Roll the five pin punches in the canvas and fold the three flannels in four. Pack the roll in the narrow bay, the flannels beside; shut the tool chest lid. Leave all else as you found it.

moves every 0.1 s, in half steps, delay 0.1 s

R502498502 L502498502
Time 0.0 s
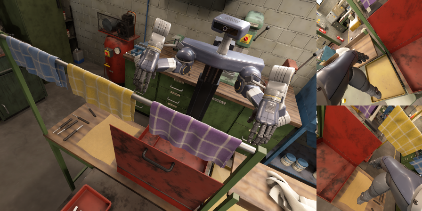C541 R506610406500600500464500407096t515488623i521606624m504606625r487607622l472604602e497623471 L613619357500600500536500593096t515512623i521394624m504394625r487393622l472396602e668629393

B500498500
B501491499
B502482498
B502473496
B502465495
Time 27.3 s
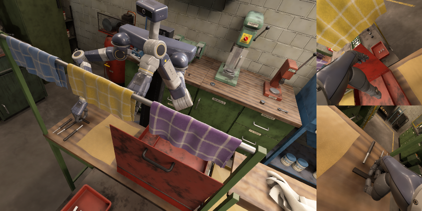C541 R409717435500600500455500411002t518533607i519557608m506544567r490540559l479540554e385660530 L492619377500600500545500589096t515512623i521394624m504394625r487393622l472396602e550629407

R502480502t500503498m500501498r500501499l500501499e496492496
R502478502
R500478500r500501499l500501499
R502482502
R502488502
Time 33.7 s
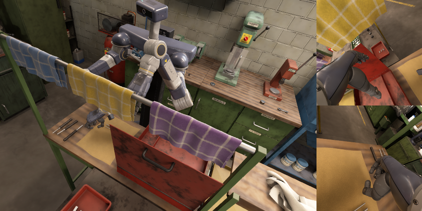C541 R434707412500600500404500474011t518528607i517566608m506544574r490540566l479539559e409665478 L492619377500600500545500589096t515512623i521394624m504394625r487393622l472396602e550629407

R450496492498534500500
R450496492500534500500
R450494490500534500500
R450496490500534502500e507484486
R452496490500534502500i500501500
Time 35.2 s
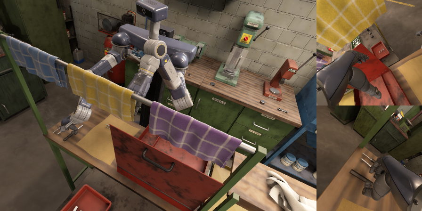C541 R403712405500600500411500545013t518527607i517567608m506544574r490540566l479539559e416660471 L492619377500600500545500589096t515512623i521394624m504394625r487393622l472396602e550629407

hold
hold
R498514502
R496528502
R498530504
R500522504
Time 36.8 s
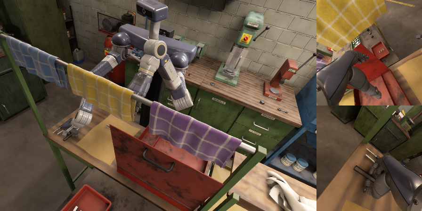C541 R403720406500600500411500545005t517531607i519560608m506544574r490540566l479539559e418664471 L492619377500600500545500589096t515512623i521394624m504394625r487393622l472396602e550629407

Rt500496500i500495500
Rt500500499i499500500
Rt500504499i500499499m500500499r500500499l500500499
Rt500506499i500498499m500500497r500500497l500500497
hold
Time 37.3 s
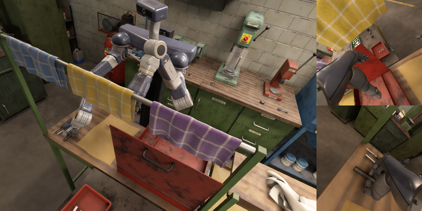C541 R403720406500600500411500545004t518532606i518558607m507544573r490540565l479539558e418664471 L492619377500600500545500589096t515512623i521394624m504394625r487393622l472396602e550629407

R500492502i500496499m500500497r500500497l501500498
R500484502i501496499m500500497r500500497l501501498
R500480502t501504498i501496498m500500497l500501498e494486496
R500478504i501496498m500500497r500500497l500500498
R500478504t500504498m500500497l500500498
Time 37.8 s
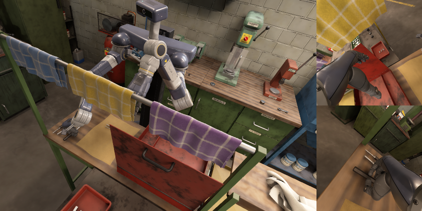C541 R403716406500600500411500545002t518533606i519557608m507544567r490540560l479540554e416662471 L492619377500600500545500589096t515512623i521394624m504394625r487393622l472396602e550629407

R502478502m500500497r500501498l500501498
R500478502m500501498
R500480502
Rr499501499
hold
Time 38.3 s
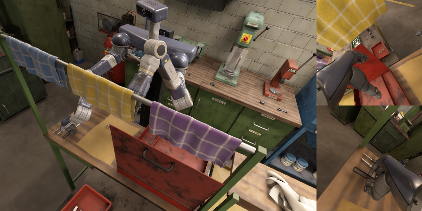C541 R403712405500600500411500545002t518534606i519557608m507545565r490541558l479541552e416660471 L492619377500600500545500589096t515512623i521394624m504394625r487393622l472396602e550629407

R500498504
hold
R502498504
R512498506500494500500
R522498507500486500500
R535498513500476500500
R545496514500470500500
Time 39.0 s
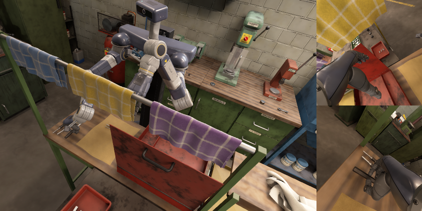C541 R409711407500600500405500532002t518534606i519557608m507545565r490542558l478541552e414662473 L492619377500600500545500589096t515512623i521394624m504394625r487393622l472396602e550629407

R547496516500468500500
R549498516500466500500
R549498516500468500500e489506514
R549498516500468500500
R549496514500468498500
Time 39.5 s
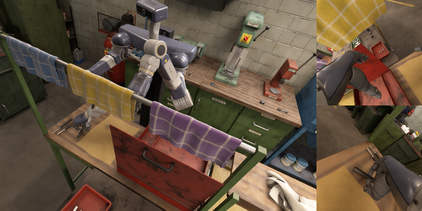C541 R421711410500600500400500505002t518534606i519557608m507545565r490542558l478541552e411666478 L492619377500600500545500589096t515512623i521394624m504394625r487393622l472396602e550629407

R549496514500466498500
R549496514500466500500
R549498516500468500500
R549498516500468500500e494498504
R547496516500468500500
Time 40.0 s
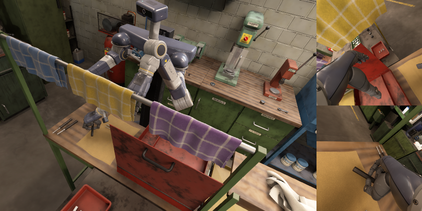C541 R436711414500600500405500470002t518534606i519557608m507545565r490542558l478541552e409667480 L492619377500600500545500589096t515512623i521394624m504394625r487393622l472396602e550629407

R547496516500468500500
R547496516500466498500
R549496514500466498500
R549496514500468500500
R549498514500468500500e500494496
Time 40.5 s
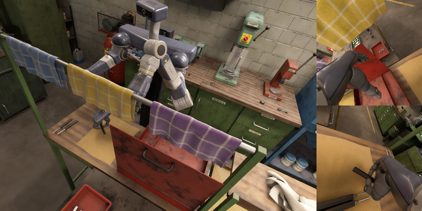C541 R449710418500600500418500442002t518534606i519557608m507545565r490542558l478541552e409667481 L492619377500600500545500589096t515512623i521394624m504394625r487393622l472396602e550629407

R549498514500468500500
R549496516500468500500
R549496516500466498500
R549496516500466498500
R547498516500468500500
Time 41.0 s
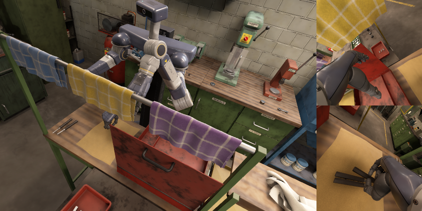C541 R462710421501600500441500420002t518534606i519557608m507545565r490542558l478541552e409667480 L492619377500600500545500589096t515512623i521394624m504394625r487393622l472396602e550629407

R543500514500470500500e502492494
R536504511500472500500e500492496
R524512507500482500500e502500500
R512518506e504508502
R504518504e502508504
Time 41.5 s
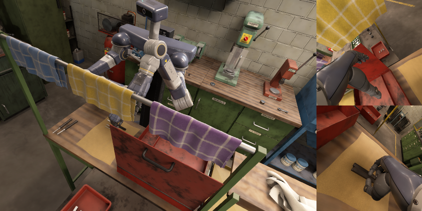C541 R469713423500600500455500411002t518534606i519557608m507545565r490542558l478541552e409666479 L492619377500600500545500589096t515512623i521394624m504394625r487393622l472396602e550629407

R500514502e500506504
R498510502
R500506502
hold
R500498502
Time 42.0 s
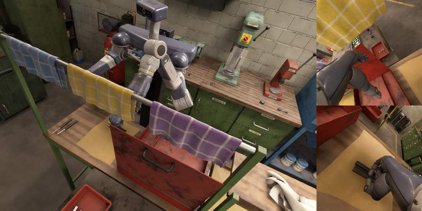C541 R469715423500600500454500411002t518534606i519557608m507545565r490542558l478541552e410668480 L492619377500600500545500589096t515512623i521394624m504394625r487393622l472396602e550629407

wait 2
Rt500502499i500498499
Rt501500500i500499500
Rt500498500i500502500
Rt500496501i500503500
Rt500496501i500504500
Rt500499500i500505500m500499504r500499503l500499502
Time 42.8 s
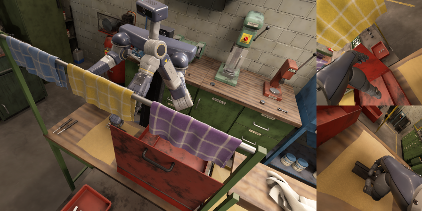C541 R469715423500600500454500411006t518531607i519559608m507545565r490542558l478541552e410668480 L492619377500600500545500589096t515512623i521394624m504394625r487393622l472396602e550629407

Ri499503499m500500506r500499504l500500503
Rm500500506l500498505
Rm500499505r500500502
Rr500500502l501499503
Rm500500502r500500502
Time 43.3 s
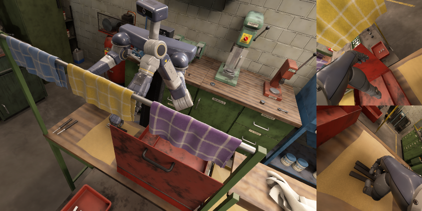C541 R469715423500600500454500411008t518531607i518563607m507543572r490541562l478539557e410668480 L492619377500600500545500589096t515512623i521394624m504394625r487393622l472396602e550629407

Rr500500502l501500502
Rr500500502
R500494502r500500502l500500501
R500486502
R496476502500502500500
R488472502500506500500
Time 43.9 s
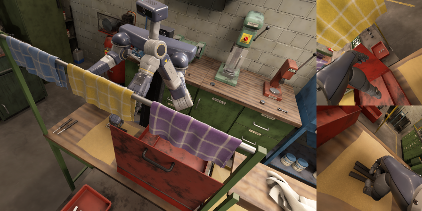C541 R469713423500600500454500411008t518531607i518563607m507544574r490541566l479539560e409667480 L492619377500600500545500589096t515512623i521394624m504394625r487393622l472396602e550629407

R474474501500514500500
R462484501500526500500
R454492502500532500500e492498504
R450496502500534500500
R446494500500534500500t500499500
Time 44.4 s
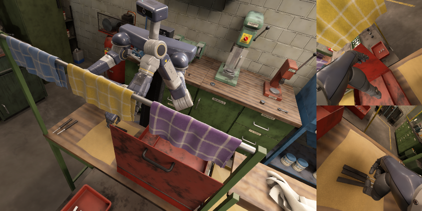C541 R458709423501600500434500424008t518531607i518563607m507544574r490541566l479539560e407666481 L492619377500600500545500590096t515512623i521394624m504394625r487393622l472396602e550629407

R446496500500534500500
R448496500500534502500
R448496500500534502500
R448496500500534500500i500501501e494498506
R450498502500534500500e494496504
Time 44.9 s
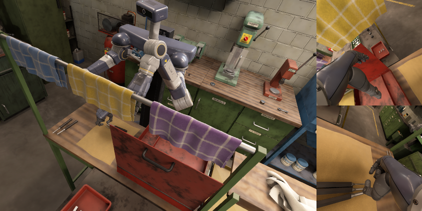C541 R445708423500600500415500447009t518530607i518563607m507544574r490541566l479539560e406667484 L492619377500600500545500589096t515512623i521394624m504394625r487393622l472396602e550629407

R448496500500534500500i500501500
R446496500500534502500
R448496500500534502500
R448496500500534500500
R448496502500534500500
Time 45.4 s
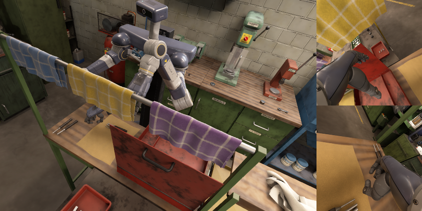C541 R431707422500600500403500477009t518530607i518564608m507544574r490541566l479539560e405668485 L492619377500600500545500589096t515512623i521394624m504394625r487393622l472396602e550629407

R450496502500534500500e494488498
R450496500500534502500e490474494
R448496500500534502500e488470494
R448498500500534500500e490474496
R448498500500534500500e492476496
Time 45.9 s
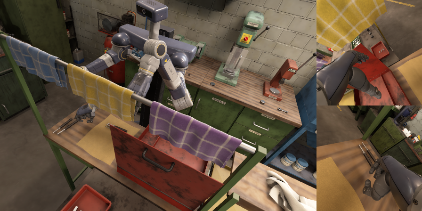C541 R415706422500600500401500513009t518530607i518564608m507544574r490541566l479539560e402663485 L492619377500600500545500589096t515512623i521394624m504394625r487393622l472396602e550629407

R448496502498534500500e494476494
R448496502498534500500e494478494
R448496502500534500500e498480492
R450496502500534500500e502484490
R458504500500528500500e506492490
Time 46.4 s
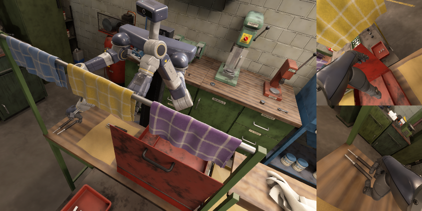C541 R402706422500600500409500541009t518530607i518564608m507544574r490541566l479539560e400657484 L492619377500600500545500589096t515512623i521394624m504394625r487393622l472396602e550629407

R470518501500518500500e508502492
R484524501500510502500
R494522502
R500514502
R500506502
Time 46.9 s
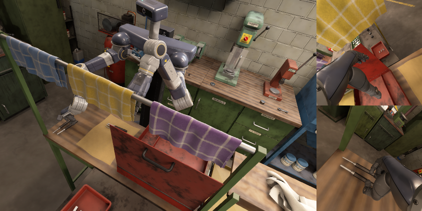C541 R396711422500600500415500552009t518530607i518564608m507544574r490541566l479539560e402659483 L492619377500600500545500589096t515512623i521394624m504394625r487393622l472396602e550629407

hold
hold
hold
R502514504
R500528506
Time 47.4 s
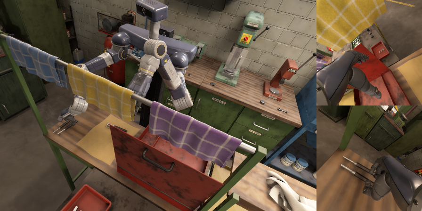C541 R396713422500600500415500552009t518530607i518564608m507544574r490541566l479539560e402660483 L492619377500600500545500589096t515512623i521394624m504394625r487393622l472396602e550629407

R500530506
R500522502
R500516502
R502512502
R502514502i500501501
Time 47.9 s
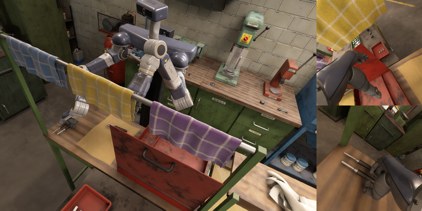C541 R395718422498600500415499552009t518530607i518564607m507544574r490541566l479539560e403662484 L493619377500600500545500589096t515512623i521394624m504394625r487393622l472396602e550629407

R502514502t499504500i500497501
Rt499505500
R502514502
Rt501500500i500496501
Rt500497500
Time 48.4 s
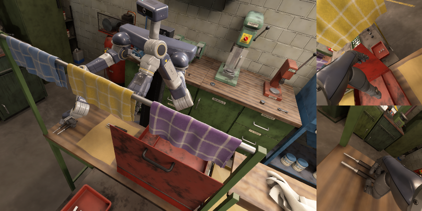C541 R395718423497600500415498552005t517534607i518563607m507544574r490541566l479539560e403662483 L492619377500600500545500589096t515512623i521394624m504394625r487393622l472396602e550629407

Ri500496501
Ri501496500
Ri500495500
hold
hold
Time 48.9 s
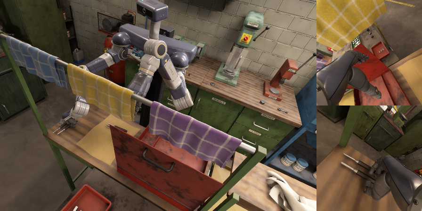C541 R395717423497600500415497553007t517531607i518561608m507544574r490541566l479539560e403662483 L492619377500600500545500589096t515512623i521394624m504394625r487393622l472396602e550629407

Ri501495500
hold
Rt501503499i501498499l500500499
Rt501505498i501497498m500500497r500500497l500500497
Rl501500497
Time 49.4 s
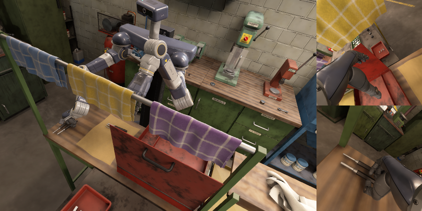C541 R395717423497600500415497553004t518533606i518560607m507544573r490541565l478539559e403662483 L492619377500600500545500589096t515512623i521394624m504394625r487393622l472396602e550629407

Rm500500497r500500497
Ri500497500m500500497r500500497l501501498
Rm500500497l500500498
Rm500500497r500500497l500500498
Rt500501500i500499501m500500497r500501497l500500498
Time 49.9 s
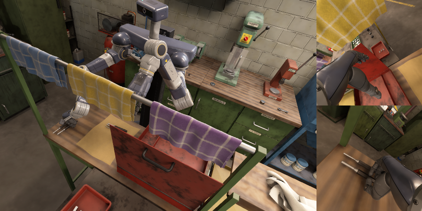C541 R395718422498600500415498552000t518536605i519557605m507544568r490541561l479539555e403662483 L493619377500600500545500590096t515512623i521394624m504394625r487393622l472396602e550629407

Rm500500497l500501498
Rr500501498
Rl500501499
Rr500501499
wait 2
R500508502
R500500502
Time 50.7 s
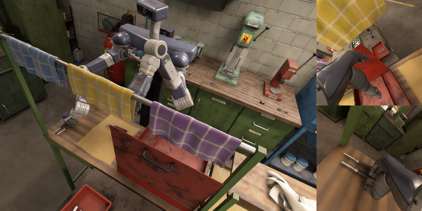C541 R396718422498600500415498552000t518536605i519557605m507544565r490542557l478541552e403662483 L493619377500600500545500589096t515512623i521394624m504394625r487393622l472396602e550629407

R500492502t500503499i500499501
R500486502i500498501
R502480502i500498500
R502478504t500501500i500498500e494484496
R500478502t499500502i500499501m499500510r500498509l501498507
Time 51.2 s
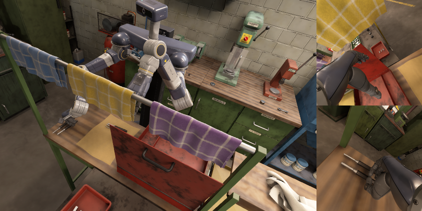C541 R396715422500600500415500552000t518538604i519555606m507544565r490542557l478541552e402660484 L492619377500600500545500589096t515512623i521394624m504394625r487393622l472396602e550629407

R500482502t499502502i500497501
R502488502t499503501i500497501
Rt500504500m500500502
Rt500501499i500499499
Rt501503498i501496498m500500498r500500498l500500498
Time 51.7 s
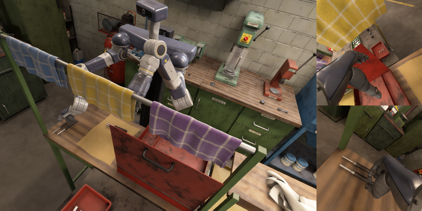C541 R396711422500600500415500552000t517541606i519552608m506543573r490540565l479539558e401659484 L492619377500600500545500589096t515512623i521394624m504394625r487393622l472396602e550629407

R500498502t501503498m500500498
R500490502t501500499i500500499m500500498r500500498
R500478502t500498500i499503500m500500501r500500501l500500501
R502474502t500489500i498513500m500500502
R502476502t499480501i498518500l500500502e496478494
R500484502t499482501i498519500r500500501
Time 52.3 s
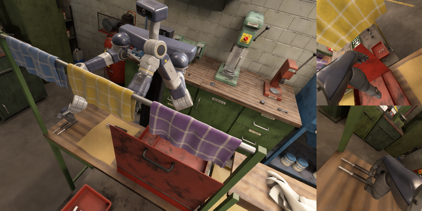C541 R396707422500600500415500552009t517530606i518564608m506543574r490540566l479539559e400656483 L492619377500600500545500589096t515512623i521394624m504394625r487393622l472396602e550629407

hold
Rt499496500i499505500
hold
Rt500499500
Rt501498504i500503506m500500504
Rt501490513i501513515m499502521
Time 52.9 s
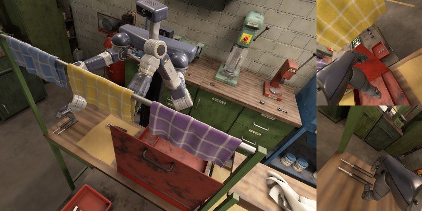C541 R395706422500600500415500552026t516518608i516576609m506543575r490540566l479539560e400655483 L492619377500600500545500589096t515512623i521394624m504394625r487393622l472396602e550629407

Rt500480517i503523516m498523542
Rt498475511i507521509m500555543
Rt499481504i506515502m501553527
Ri504506500m502537508
Rt500495499i502503499m501517500
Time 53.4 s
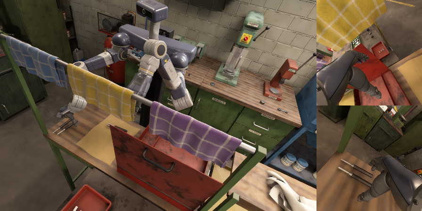C541 R395706422500600500415500552096t516490624i523605624m506599626r490540566l479539560e400655483 L492619377500600500545500589096t515512623i521394624m504394625r487393622l472396602e550629407

Rt499497499
hold
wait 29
R502500502t500505502i500499500m500495500
R502502502t500510503i500501500m500498501r500500499l500500499
R500504500t500507501i500501499m500497500r499500500l501500500
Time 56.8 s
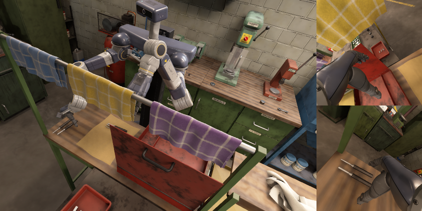C541 R396706422500600500415500552096t515490624i523599626m506604625r490540566l479539560e400655483 L492619377500600500545500589096t515512623i521394624m504394625r487393622l472396602e550629407

R500506500t500511500i500494499m500491500r499500500l501500500
R502506502t500508499m500489499r500500501l500500501
R502504502t500509500i500494499m500489500r501500500
R500504500t500511500i501492499m500488500
R500506500t500512500i500490500m500488500
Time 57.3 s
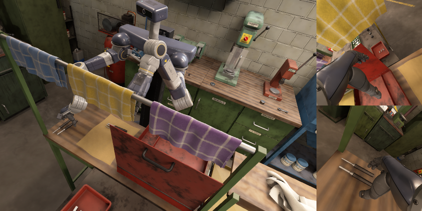C541 R395708422500600500415500552068t515507625i523590626m506589625r490540566l479539560e401656483 L492619377500600500545500589096t515512623i521394624m504394625r487393622l472396602e550629407

Rt500510500i500489500m500488500
R502502502t500509500i500489500m500488500
Rt500509500i500489500m500488500
R500500502t500509500i500488500m500488500
Rt500509500i500494500m500495500
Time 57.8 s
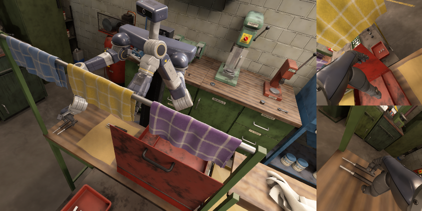C541 R396709422500600500415500552036t515521625i524573626m506571625r490540566l479539560e401657483 L492619377500600500545500589096t515512623i521394624m504394625r487393622l472396602e550629407

Rt500504500i500494500m500496500
Rt500501500i500498500m500499500l500500499
R502500502t500505498i500495499m500496499r500500499l500500498
R502502502t500502500i500498500m500499500r499500500l500500499
R502506502i500499500
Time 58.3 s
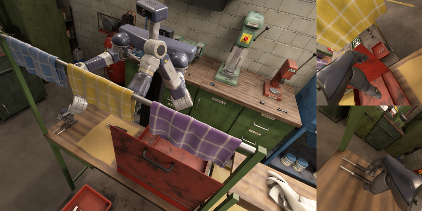C541 R396709422500600500415500552021t515529624i524565625m506565625r490540566l479539559e401657483 L492619377500600500545500589096t515512623i521394624m504394625r487393622l472396602e550629407

R504512500l500500501
R504514500
R502512502
R500510502
R500510502
